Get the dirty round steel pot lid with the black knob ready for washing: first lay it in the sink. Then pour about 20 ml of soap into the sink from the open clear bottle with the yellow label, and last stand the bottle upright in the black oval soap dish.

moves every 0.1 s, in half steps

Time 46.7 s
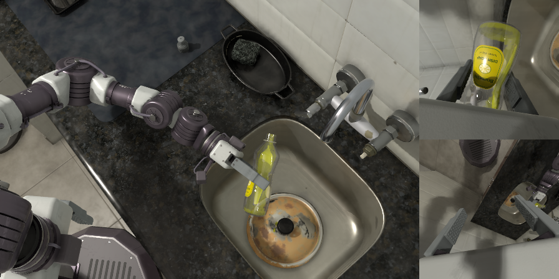C567 R436660271500600500511500599104e397595222 L509747321578516439511592538063e394728385

L485478520581502476500
L489478528579500476500
L492482536576500477500
L494482541574500478500e506450528
L495486543571500479500e506454524
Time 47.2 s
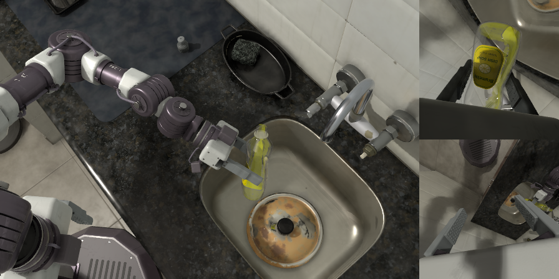C567 R436660271500600500511500599104e397595222 L507743329583536456525546585063e395715395

L497488544564500480500
L498492542559500483500
L498492538552500484500
L498496527539500488500
L497498518525500493500
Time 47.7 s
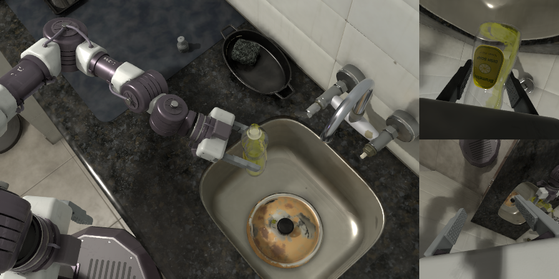C567 R436660271500600500511500599104e397595222 L507742338587540473528503596063e394709398

L499498508512500496500
hold
hold
hold
hold
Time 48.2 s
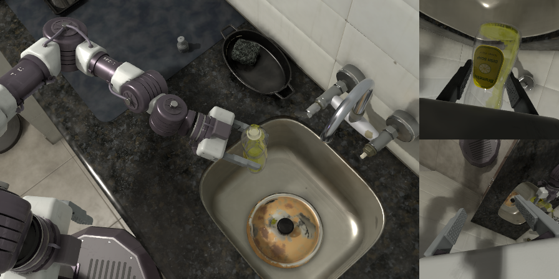C567 R436660271500600500511500599104e397595222 L507742339588541474528500596063e394708398

hold
L498496510500494500500
L498496527500488500500
L497494555500478500500
L498494581501468498500
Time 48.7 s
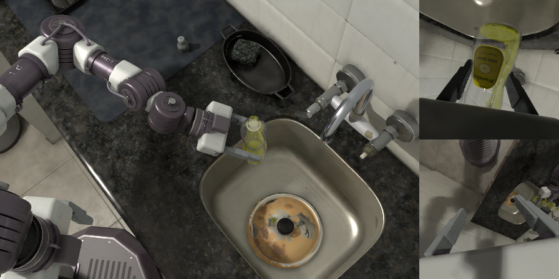C567 R436660271500600500511500599104e397595222 L507741346590541483519500598063e393707399

L498494607501456498500
L497494620500450500500
L496492628500446500500
L496492628500446500500
L501494626500448500500e505500498
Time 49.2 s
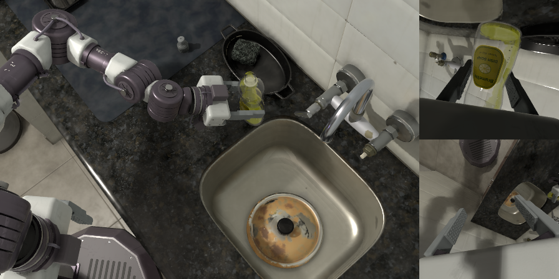C567 R436660271500600500511500599104e397595222 L506740376589541521477500597063e389705402

L509494622500450500500e516508491
L521496614500454500500e526520483
L528498606500456500500e536530474
L533498595500462500500
L531498577500468500500
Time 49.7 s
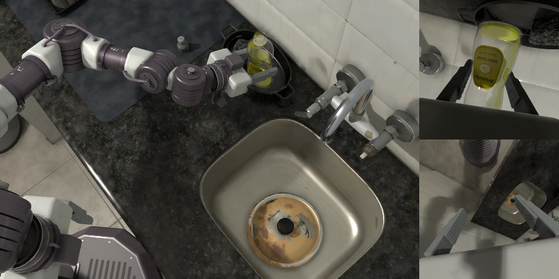C567 R436660271500600500511500599104e397595222 L513741402576541550445500584063e395709398

L523498555501478498500
L514498536503486499500
L505496515502494501500
hold
hold
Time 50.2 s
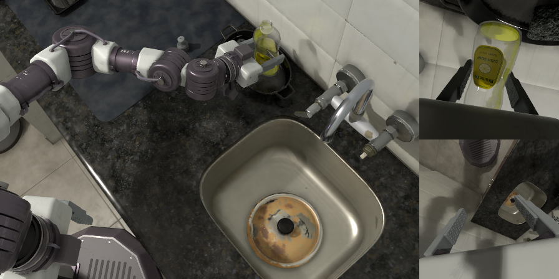C567 R436660271500600500511500599104e397595222 L516741409571541557438500578063e400711394

hold
hold
hold
L496498499
L496500499
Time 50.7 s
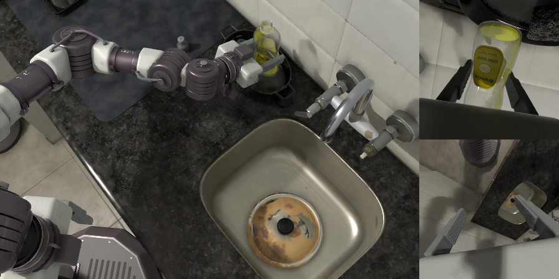C567 R436660271500600500511500599104e397595222 L515741409571541557438500578063e400711394

L496506499
L498518499
L498534499
L498542499
L496540499
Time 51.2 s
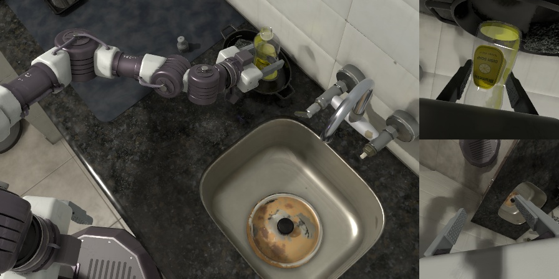C567 R436660271500600500511500599104e397595222 L516748409571541557438500578063e400713393

L496530499501500498500
L496518499
L499510497
L499502497
hold
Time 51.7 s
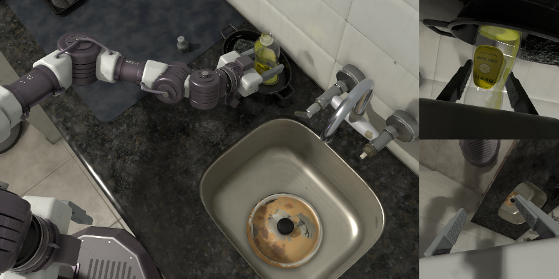C567 R436660271500600500511500599104e397595222 L516752409572540557438500578063e400715392

hold
hold
L496498499500500500534
hold
hold
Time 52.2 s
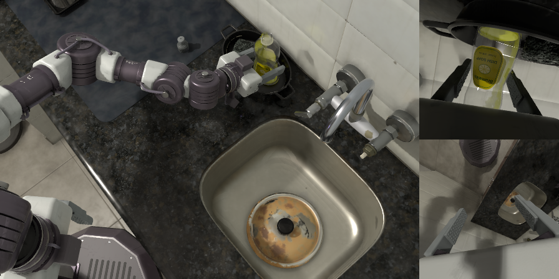C567 R436660271500600500511500599104e397595222 L515752409572540557438500578075e400715392

L498496499
hold
hold
hold
hold
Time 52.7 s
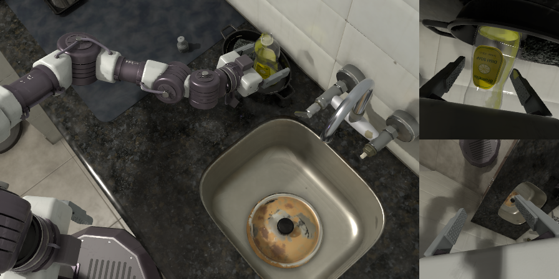C567 R436660271500600500511500599104e397595222 L516752409572540557438500578098e400715392

L497496497
L492496493
L482494486
L468490477
L457486468500502500500
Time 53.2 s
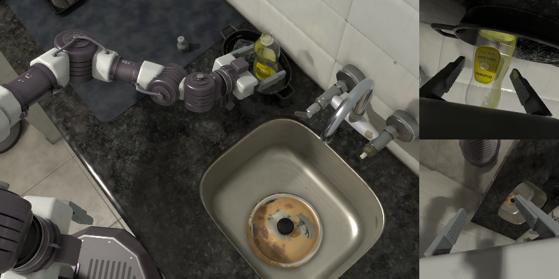C567 R436660271500600500511500599104e397595222 L512751406572540557438500578098e398714394

L449480456500510500500e469474529
L447472450500520500500
L444464445500532500500
L445460443500540500500
L451460446500542500500
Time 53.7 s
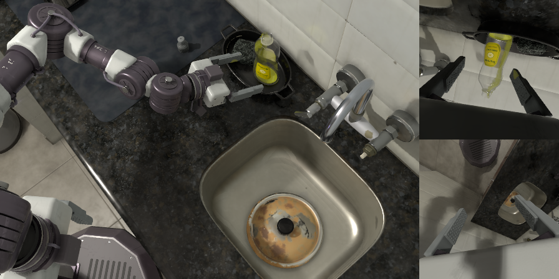C567 R436660271500600500511500599104e397595222 L499744394583540540457500590098e387702403

L458464449500540500500
L468474461500530500500
L478482474499520502500
L489492485
L496496494500504500500
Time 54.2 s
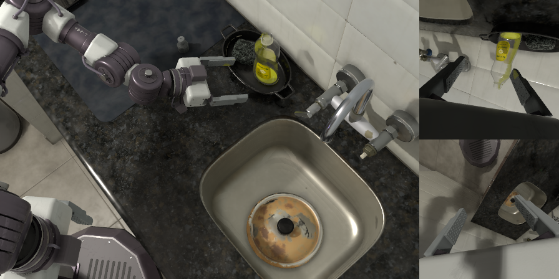C567 R436660271500600500511500599104e397595222 L494740387588541523474500597098e381686409

hold
hold
L496496499
hold
hold
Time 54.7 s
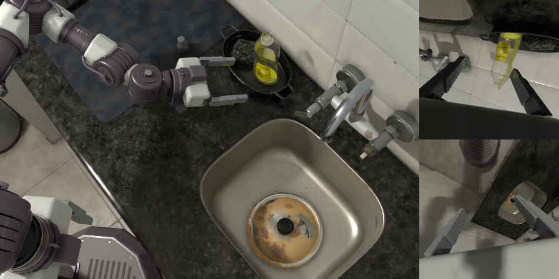C567 R436660271500600500511500599104e397595222 L494740387588541523474500597098e381685409

hold
hold
hold
hold
hold
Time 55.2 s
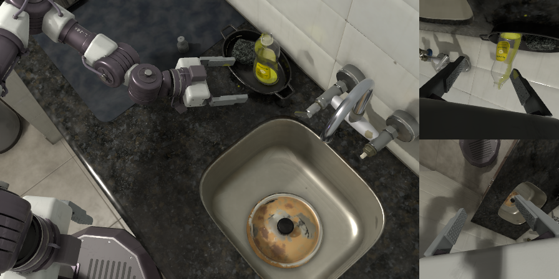C567 R436660271500600500511500599104e397595222 L494740387588541523474500597098e381686409

hold
hold
hold
hold
hold
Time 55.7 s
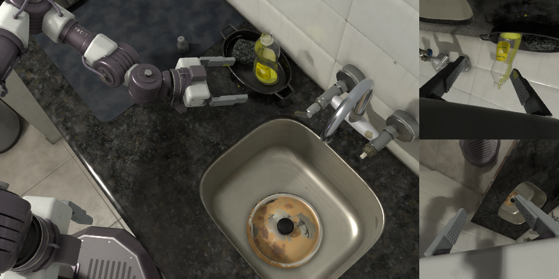C567 R436660271500600500511500599104e397595222 L494740387588541523474500597098e381686409

hold
hold
hold
hold
hold
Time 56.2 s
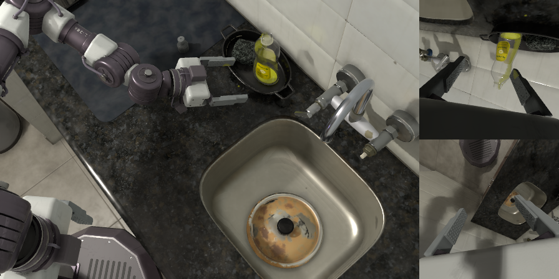C567 R436660271500600500511500599104e397595222 L494740387588541523474500597098e381686409

done
